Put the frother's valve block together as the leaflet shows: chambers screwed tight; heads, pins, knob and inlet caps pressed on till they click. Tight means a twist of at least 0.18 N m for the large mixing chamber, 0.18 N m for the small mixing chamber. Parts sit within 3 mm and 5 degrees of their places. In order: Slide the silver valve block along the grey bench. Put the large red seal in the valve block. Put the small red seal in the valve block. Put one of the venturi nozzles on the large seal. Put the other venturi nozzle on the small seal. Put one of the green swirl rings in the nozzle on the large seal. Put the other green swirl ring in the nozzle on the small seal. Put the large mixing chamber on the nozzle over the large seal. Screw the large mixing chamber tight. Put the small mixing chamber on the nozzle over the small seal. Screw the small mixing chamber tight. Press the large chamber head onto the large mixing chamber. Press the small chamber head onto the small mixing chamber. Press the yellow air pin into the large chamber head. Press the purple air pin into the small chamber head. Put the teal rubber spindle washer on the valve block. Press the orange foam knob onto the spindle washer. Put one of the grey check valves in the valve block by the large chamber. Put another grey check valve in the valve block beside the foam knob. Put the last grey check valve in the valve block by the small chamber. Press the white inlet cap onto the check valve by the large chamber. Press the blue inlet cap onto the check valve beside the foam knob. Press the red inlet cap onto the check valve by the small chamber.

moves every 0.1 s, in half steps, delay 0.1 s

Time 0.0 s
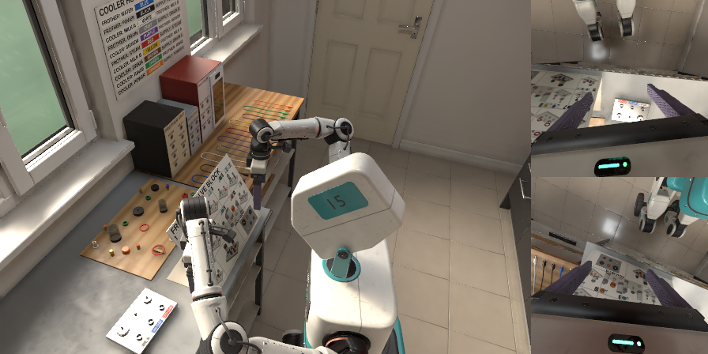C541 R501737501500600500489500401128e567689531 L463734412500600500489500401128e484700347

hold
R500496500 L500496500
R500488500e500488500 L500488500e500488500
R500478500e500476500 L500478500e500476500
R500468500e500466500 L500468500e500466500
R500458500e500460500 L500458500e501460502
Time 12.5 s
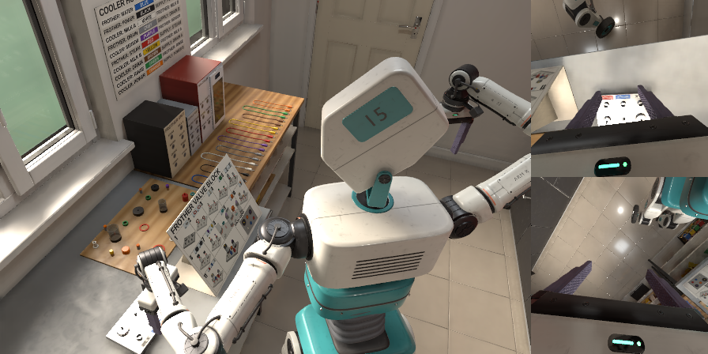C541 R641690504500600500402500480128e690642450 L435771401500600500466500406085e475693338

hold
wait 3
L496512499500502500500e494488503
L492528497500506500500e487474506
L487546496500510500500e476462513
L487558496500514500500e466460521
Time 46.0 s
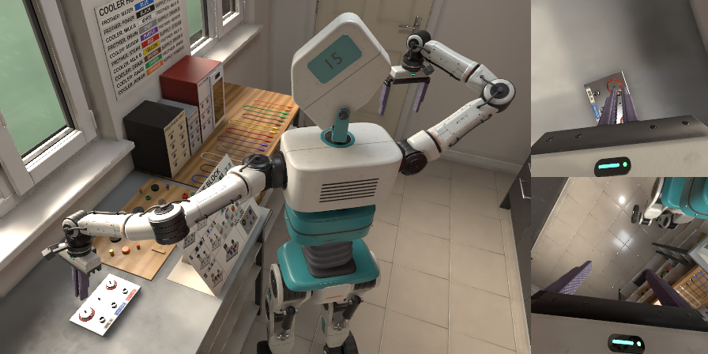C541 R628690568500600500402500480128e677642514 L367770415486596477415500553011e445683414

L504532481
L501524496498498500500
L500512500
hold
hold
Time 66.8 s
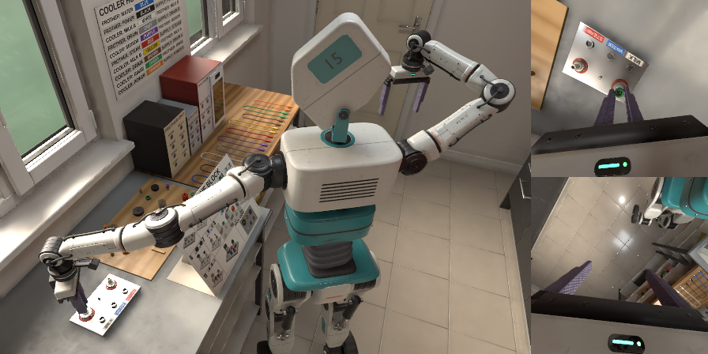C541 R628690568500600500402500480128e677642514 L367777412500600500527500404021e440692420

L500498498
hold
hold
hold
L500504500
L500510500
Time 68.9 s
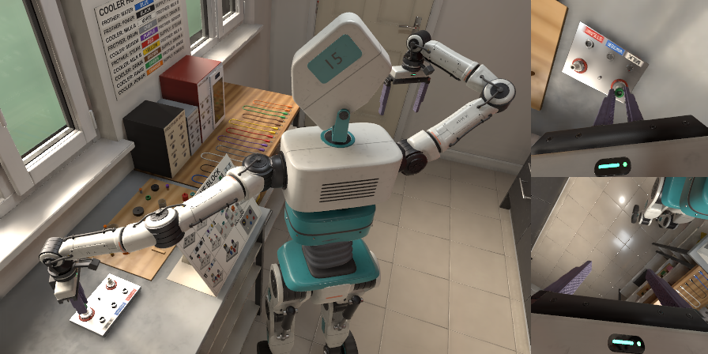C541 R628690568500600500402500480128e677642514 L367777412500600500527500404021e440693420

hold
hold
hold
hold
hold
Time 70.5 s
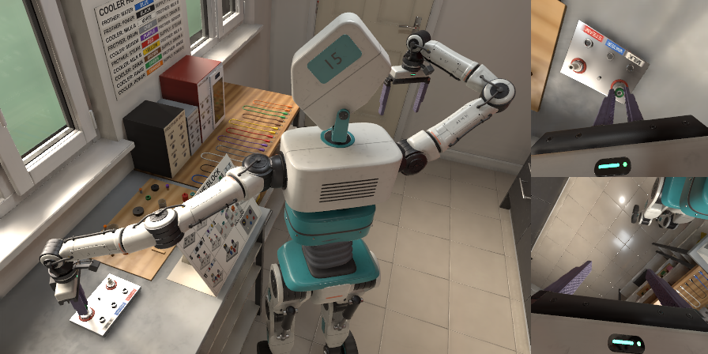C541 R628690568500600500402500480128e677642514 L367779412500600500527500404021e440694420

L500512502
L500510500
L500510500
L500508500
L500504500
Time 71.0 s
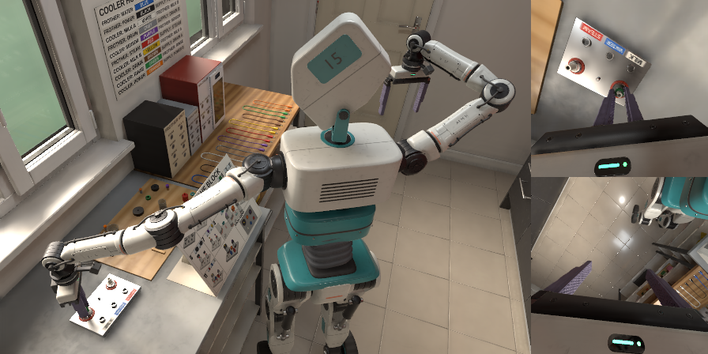C541 R628690568500600500402500480128e677642514 L367782412500600500527500404021e439696421

hold
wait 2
L500502500500500500515
L500502500500500500511
hold
hold
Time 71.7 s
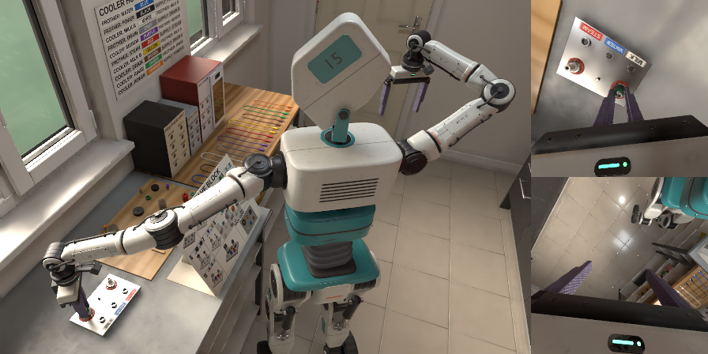C541 R628690568500600500402500480128e677642514 L367783412500600500527500404031e439696421

hold
hold
L500498500
L500484500
L500464502
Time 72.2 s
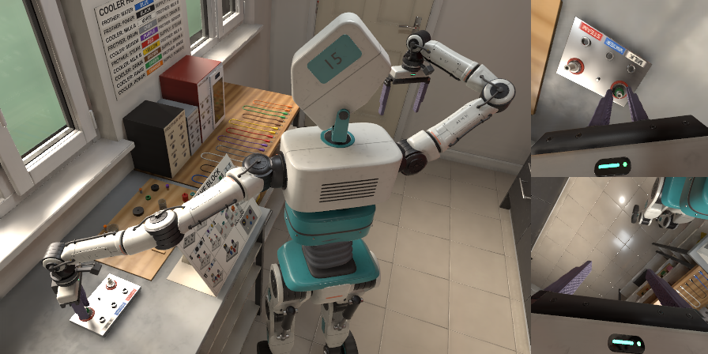C541 R628690568500600500402500480128e677642514 L367782412500600500527500404032e439696421

L502440516500502500500
L504424534502504500500
L510434559502506500500
L511456585500506500500
L513480599500508500500
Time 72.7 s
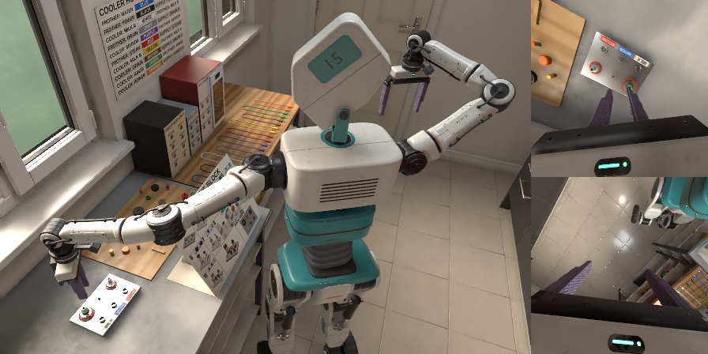C541 R628690568500600500402500480128e677642514 L369766422500600500524500403032e442687417

L513498603500508498500
L513508603502510498500
L513512605502510500500
L513512605502512500500
L513512603502512500504
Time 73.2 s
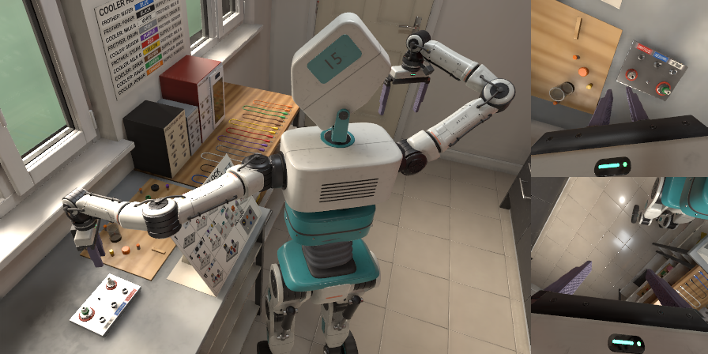C541 R628690568500600500402500480128e677642514 L372766451500600500515500401032e440684420

L513512603500512500500
L513512603500512500500
L513512603502512500500
L513512603502514500500
L513510603500514500500
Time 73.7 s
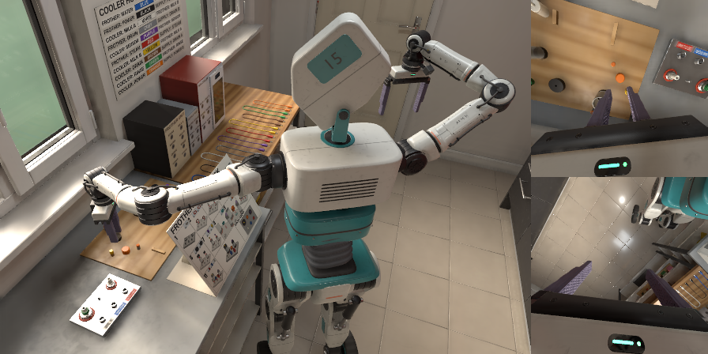C541 R628690568500600500402500480128e677642514 L376770480500600500503500400036e432684431

L513510603500512500500
L513512603500512500500
L513514603502512500503
L513512603502510500500
L513510603500510500500
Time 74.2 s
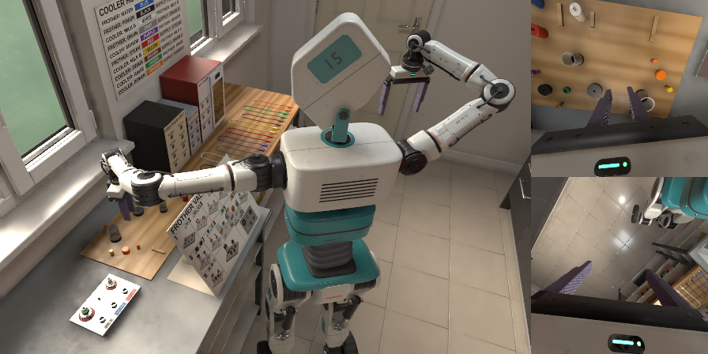C541 R628690568500600500402500480128e677642514 L379773509500600500491500400037e424686449

L513512603500510502495
L513514601500510502500
L513512599502508500500
L512514595502506500500e505508586
L509528573500506502500
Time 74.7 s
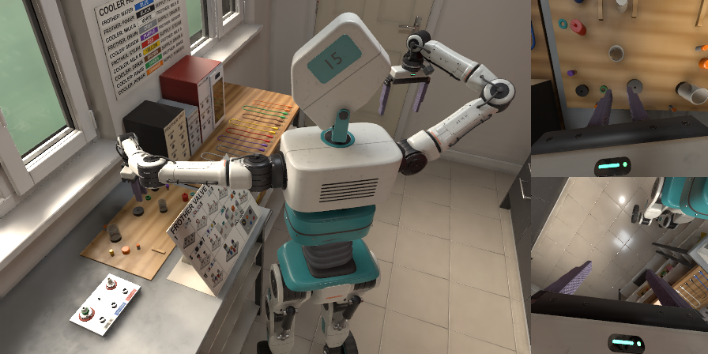C541 R628690568500600500402500480128e677642514 L383777538501600500483500401034e421691473

L504538548
L503538520500502500500
L501528504
L500516500
hold
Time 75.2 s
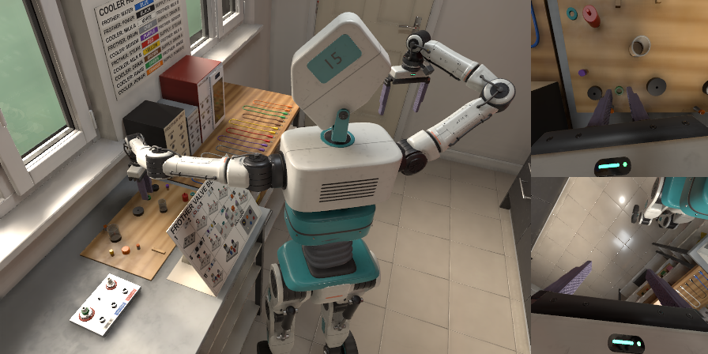C541 R628690568500600500402500480128e677642514 L384785546500600499480499402034e423694487

hold
hold
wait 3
L500512500
L500522500
L500518500
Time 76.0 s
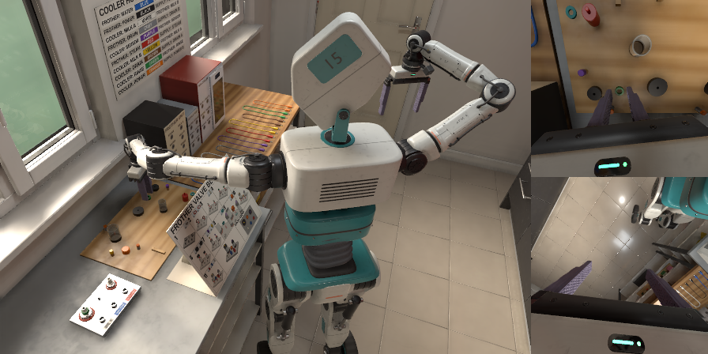C541 R628690568500600500402500480128e677642514 L384786546500600500480500402034e423695487

L500508500
hold
hold
L500500500500500500484
hold
hold
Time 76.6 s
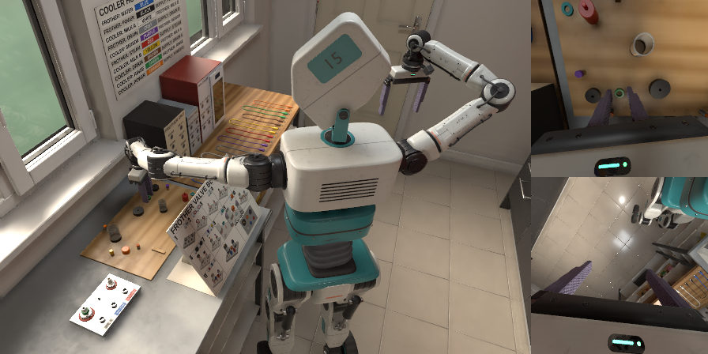C541 R628690568500600500402500480128e677642514 L384789547500600500480500402034e424696488

hold
hold
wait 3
L500482498500500500490
L500466488500502500500
L498462456500506500500
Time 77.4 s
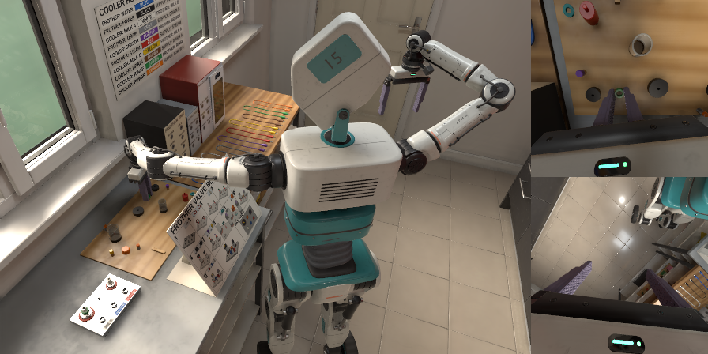C541 R628690568500600500402500480128e677642514 L384786546500600500480500402022e423695487

L496468422500508500500
L494476404502510500500
L495484398500512498500
L497486396500514498500
L495486398500516498500
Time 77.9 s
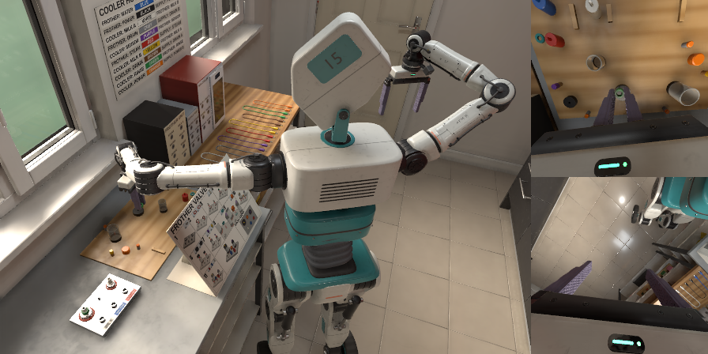C541 R628690568500600500402500480128e677642514 L383779523500600501471500404021e421689464

L495486396498516498500e516486417
L495486396498516498500e522488419
L495486396500518498500e525492424
L495486398500518500500
L495486398498518500500
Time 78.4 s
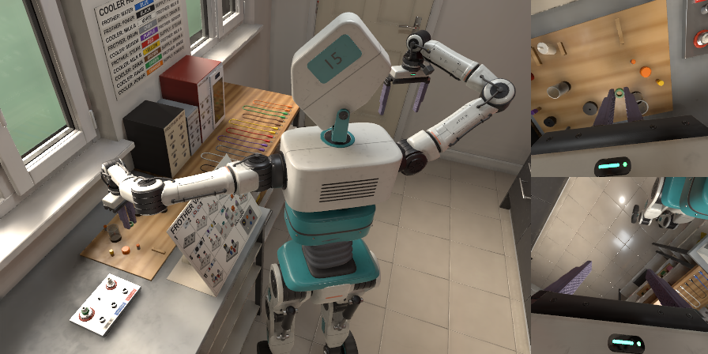C541 R628690568500600500402500480128e677642514 L381775493500600501455501411021e427685441

L493486396498518500500
L493486396500518498500
L495486396500516498500
L495486396498516500500e538494451
L495486398498516500500e537502455
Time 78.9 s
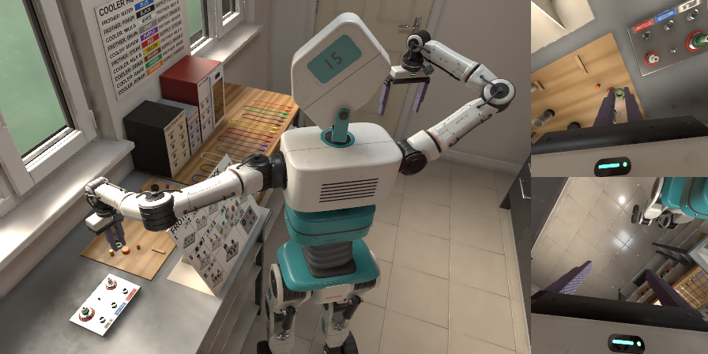C541 R628690568500600500402500480128e677642514 L380771464500600501441501420021e437681424

L493486400500512500500
L494492406500512500500
L497512428498510500500
L498530454498508500500
L497532478
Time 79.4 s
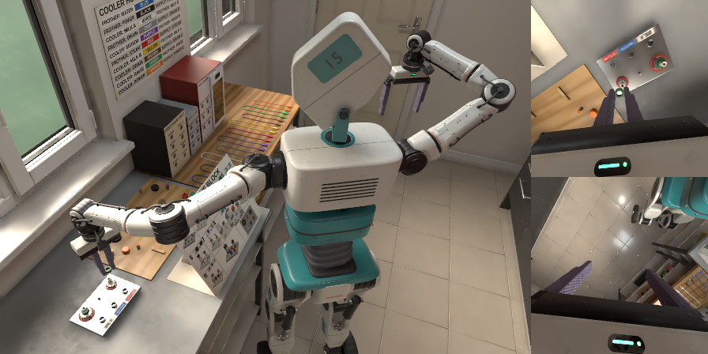C541 R628690568500600500402500480128e677642514 L379771441500600500432500427021e446682414

L499524494
L498514500
hold
L500500500
hold
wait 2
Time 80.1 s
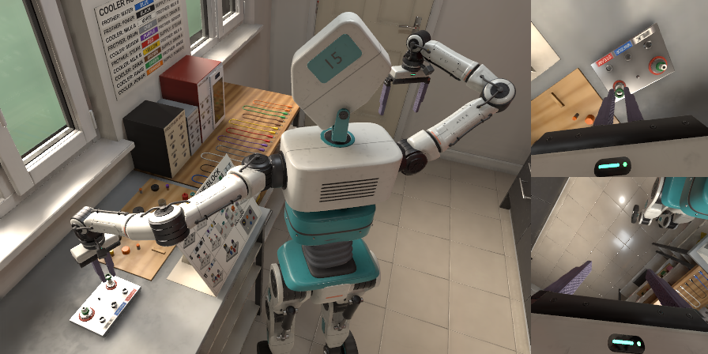C541 R628690568500600500402500480128e677642514 L378775439500600500431500428021e445684414

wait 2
L500502500
L500506500
L500510500
L500510502
L500510502
L500510500
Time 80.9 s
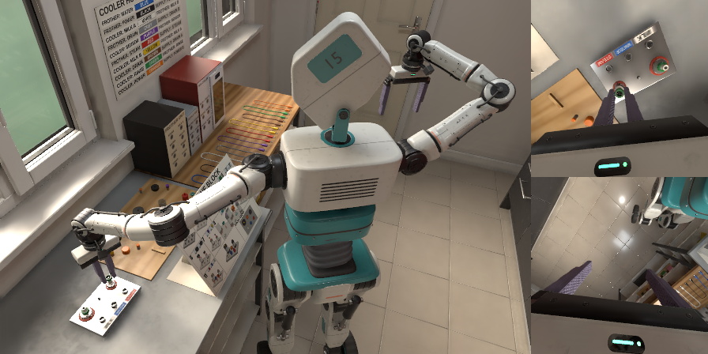C541 R628690568500600500402500480128e677642514 L379777439500600500431500428021e445684414

L500512500
L500512500
L498510500
L500510500
L500512500
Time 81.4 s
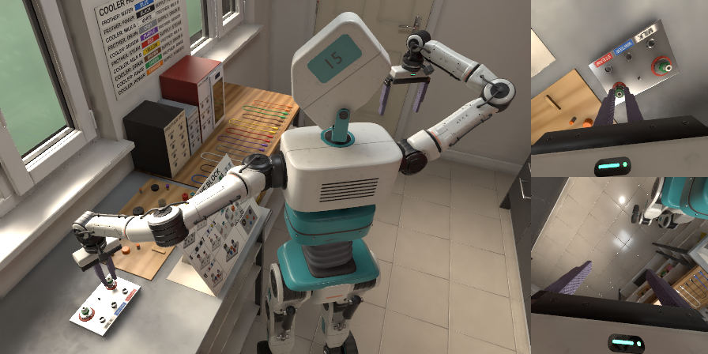C541 R628690568500600500402500480128e677642514 L378780439500600500431500428021e444686415

L500512500
L500510500
hold
hold
L500502500500500500515
L500502500500500500511
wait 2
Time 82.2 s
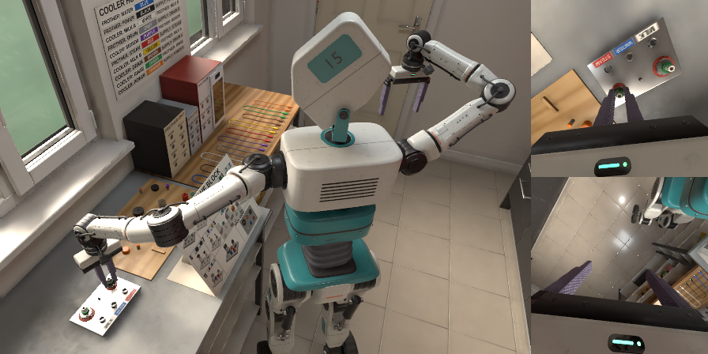C541 R628690568500600500402500480128e677642514 L379783439500600500431500428021e444687415

hold
hold
L500498500
L500488500
L500474500500498500505
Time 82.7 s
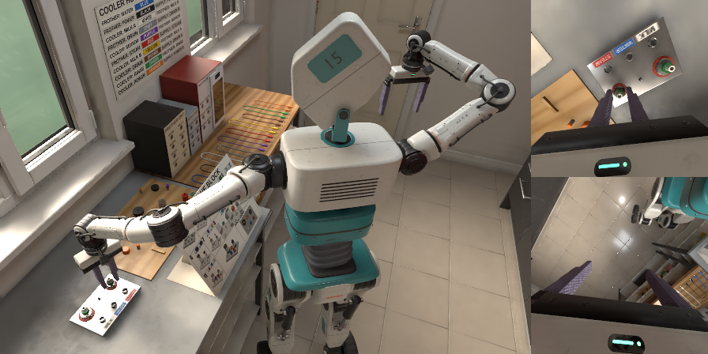C541 R628690568500600500402500480128e677642514 L379783439500600500431500428032e444687415

L497458510500488500500
L493444527500474500510
L490448550500466500500
L485466569500464500506
L482482577500464500500
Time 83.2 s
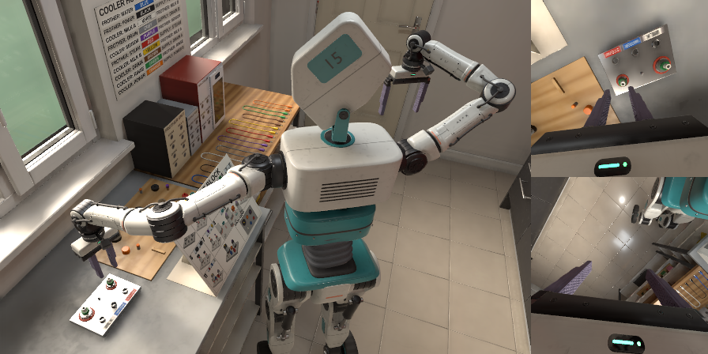C541 R628690568500600500402500480128e677642514 L377771445500600500444500417042e443682416

L482490579500464500505
L482490581502464500500
L482492581502464500500
L482492581500466500500e466514551
L480492579500466500500
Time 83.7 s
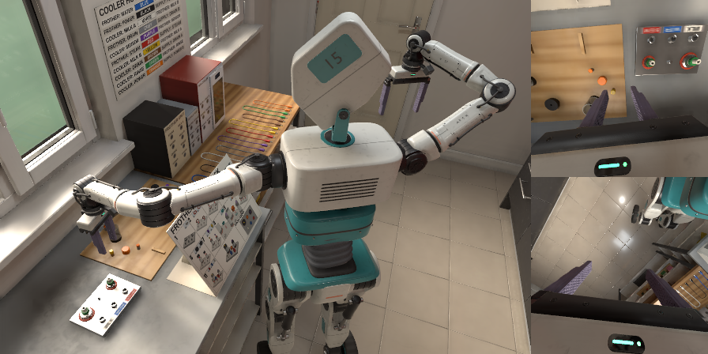C541 R628690568500600500402500480128e677642514 L372767467500600500476500403053e434681428

L480492581500464500500
L482496579500464500504
L486510564500466502500
L489528544500468502500
L493534523500476500500
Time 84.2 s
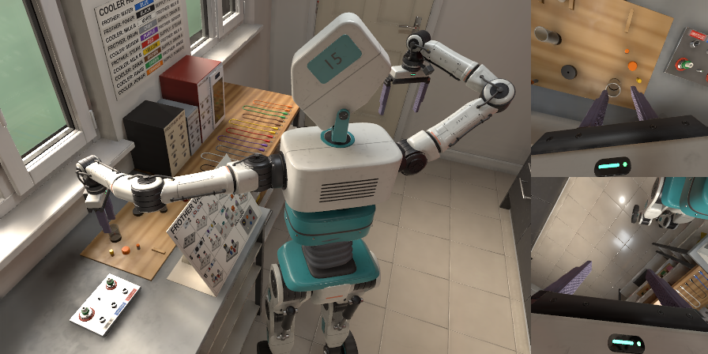C541 R628690568500600500402500480128e677642514 L367767488500600500510500401053e426685444

L497528508500490500497
L500516500
hold
hold
hold
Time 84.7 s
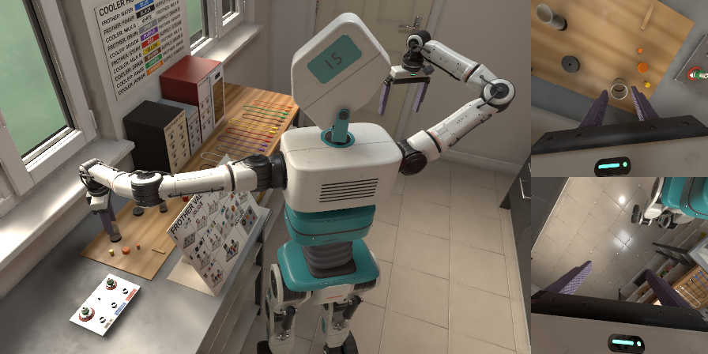C541 R628690568500600500402500480128e677642514 L366773491500600500521500402054e424686448

hold
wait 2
L500520502
L500540502
L500546502
L500540500
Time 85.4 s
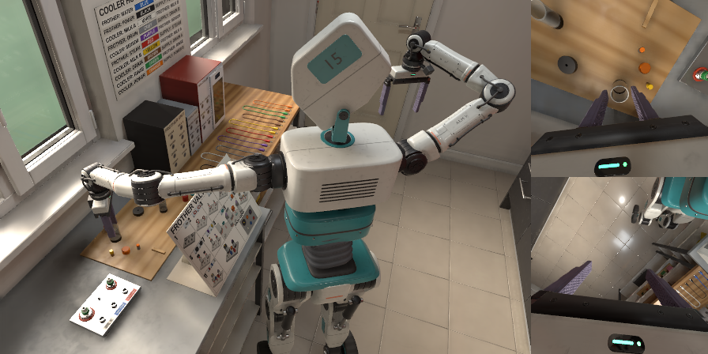C541 R628690568500600500402500480128e677642514 L366778492500600500521500402054e424686450

L500530500
L500520498
L500512500
L500506500
hold
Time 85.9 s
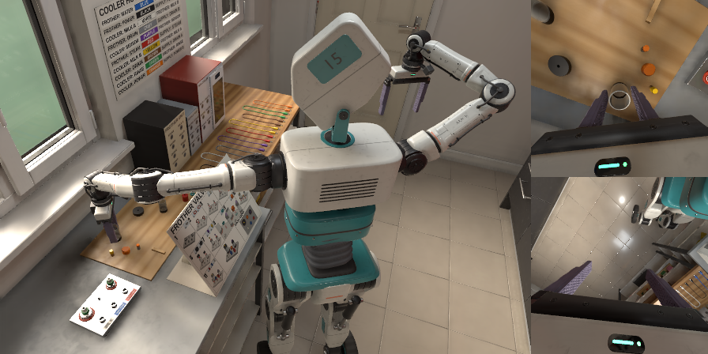C541 R628690568500600500402500480128e677642514 L366785491500600500521500402054e423687453

hold
L500500500500500500460
L500500500500500500460
L500500500500500500460
L500500500500500500460
L500500500500500500490
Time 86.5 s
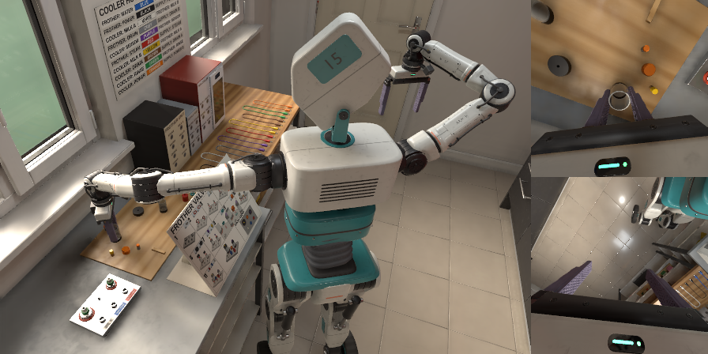C541 R628690568500600500402500480128e677642514 L366785492500600500521500402041e423687453

L500500500500500500490
L500498500500500500490
hold
L500500500
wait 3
L500482498500496500500
L499464494500492500500
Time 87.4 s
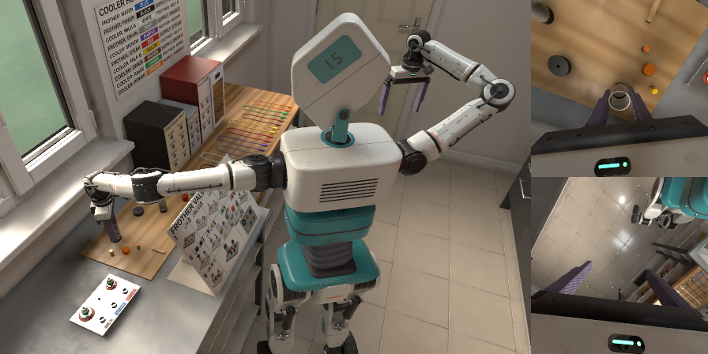C541 R628690568500600500402500480128e677642514 L366785491500600500521500402041e423687453

L500454472500482500500
L501452445500470500500
L503464427502464500500
L501480417500464500500e523492443
L501488413500466498500
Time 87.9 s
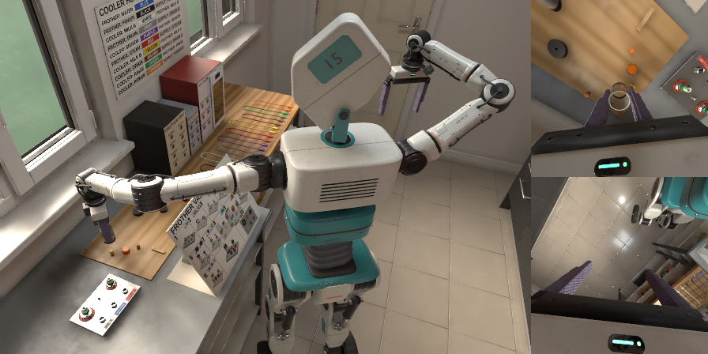C541 R628690568500600500402500480128e677642514 L366773478499600500544500410041e427683442

L501492413500466498500
L501492411500464500500
L499490413500464500500
L501490413500464500500
L501492411498466500500
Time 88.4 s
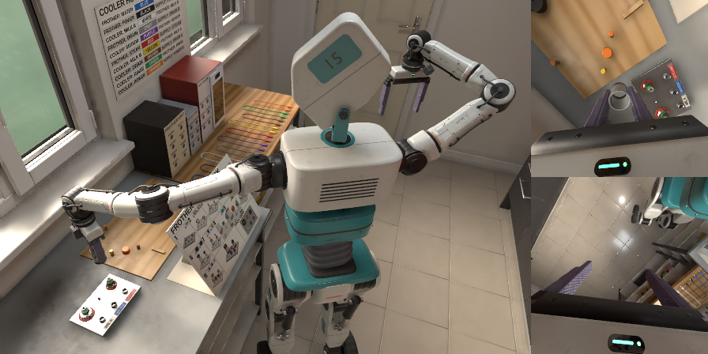C541 R628690568500600500402500480128e677642514 L367771454500600501572500431041e433681429

L501492413498466500500
L501492413500464500500
L501492413500464500500
L501490413500466500500
L499492413498464500500
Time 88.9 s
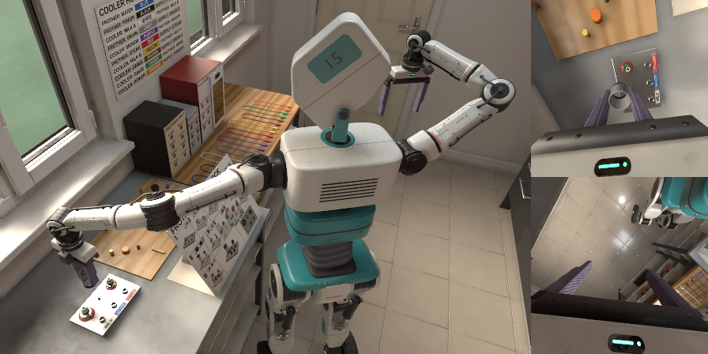C541 R628690568500600500402500480128e677642514 L367769429500600500591500459041e439680422

L499498417498464500500
L500516437500468500500
L499532462500472500500
L498534482498484500500
L499526496
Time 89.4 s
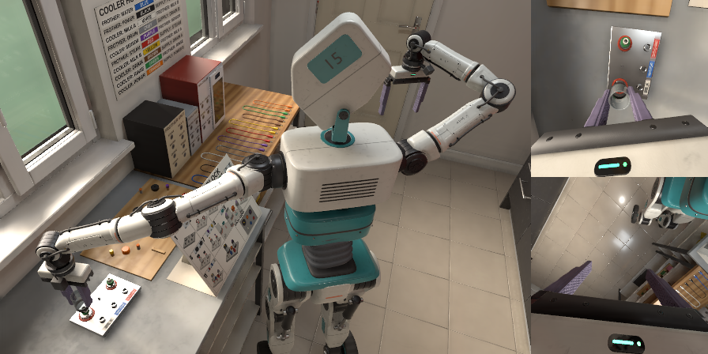C541 R628690568500600500402500480128e677642514 L367772412500600500599500488041e439684420

hold
L500502500
hold
hold
hold
hold
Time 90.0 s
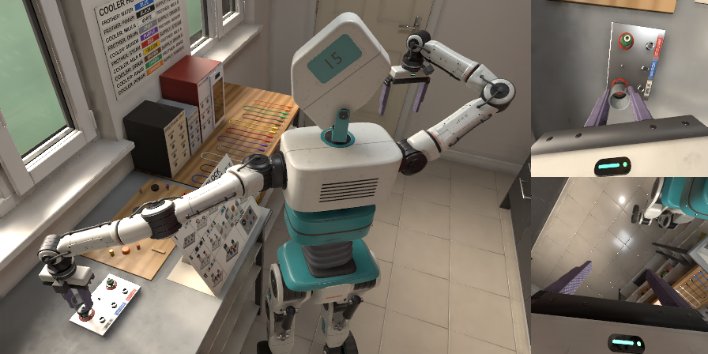C541 R628690568500600500402500480128e677642514 L367775412500600500599500489041e439686421

hold
L500502500
L502502500
L502504500
L502508500500498500500
L500512500
L500510500
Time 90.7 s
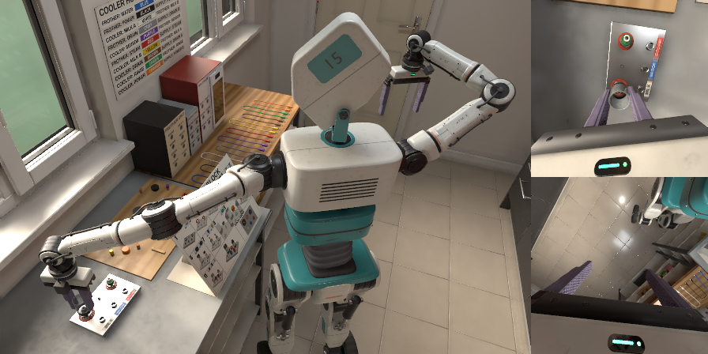C541 R628690568500600500402500480128e677642514 L368776412500600500599500489041e439687421

L500510500
L500512500
L500512500
L500510500
L500510500
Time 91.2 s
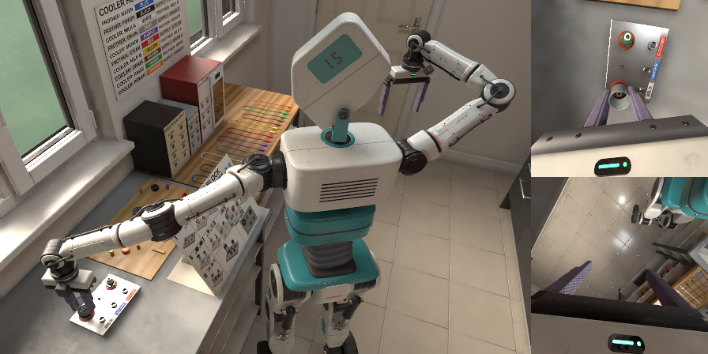C541 R628690568500600500402500480128e677642514 L368780412500600500599500489041e439689421

L500508500
L500500500
hold
hold
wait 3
L500500502500544500500
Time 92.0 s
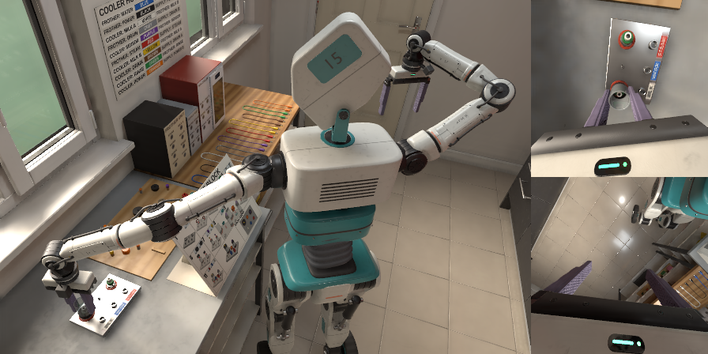C541 R628690568500600500402500480128e677642514 L368780412500600500599500489041e438689422

L500502502500586500500
L502502502500598500500
L502502502500600500500
L502502502500600500500
L502502502500600500500
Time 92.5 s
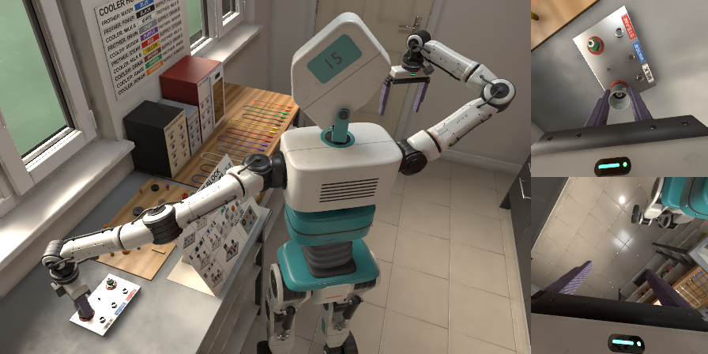C541 R628690568500600500402500480128e677642514 L368780412500600500568500427041e439691421

L502502502500600500500
L502502502500600500500
L502502502500600498500e502500502
L502502502500600498500
L502502502500600500500
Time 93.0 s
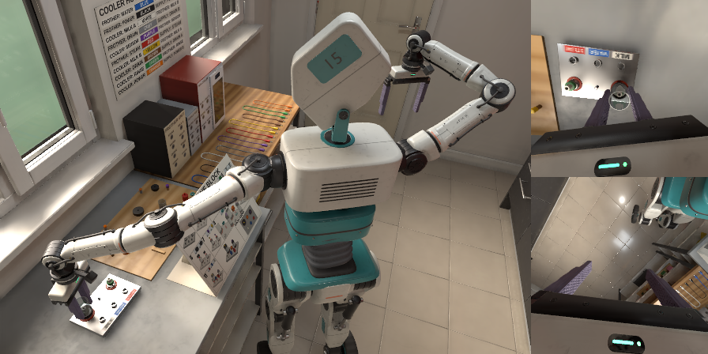C541 R628690568500600500402500480128e677642514 L368780412500600500479500402041e440692420

L502502502500600500500
L504502501500598498500
L504502499500598498500
L504502499500600500500
L502502500500600500500
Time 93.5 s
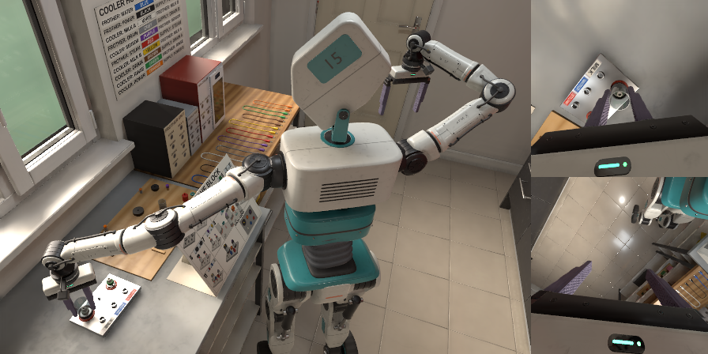C541 R628690568500600500402500480128e677642514 L368781412500600500408500461041e440694420

L502502500500600498500e500498502
Re500500500 L502502500500600500500
L502502500500600500500
L502502500500600500500
L502502500500600500500
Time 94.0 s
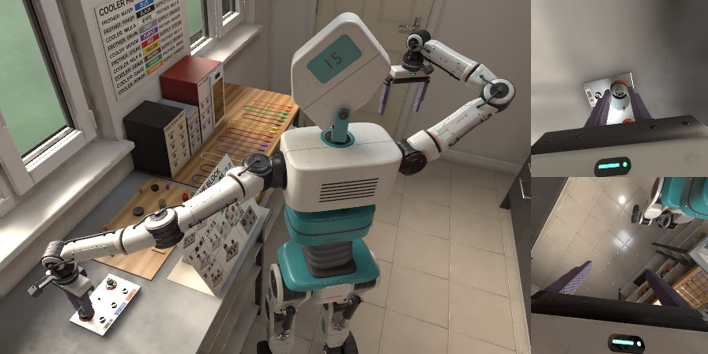C541 R628690568500600500402500480128e677642514 L367781412500600500416500554041e440694420

L502502500500592500500
L502500500500556500500
L502500500500518500500
hold
L502500500500500500500
